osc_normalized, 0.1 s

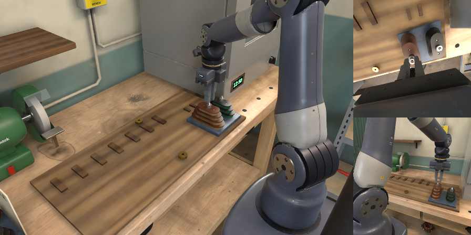R 437 -167 1011, 0 0 -100, 0 -100 0, 15. Base. Camera -35 562 1536, 53 -62 -58, -76 -65 0

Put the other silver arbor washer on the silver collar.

[-0.001, 0.003, -0.008, 0.000, 0.000, 0.000, 0.99, 0.000, 0.000, 0.000]
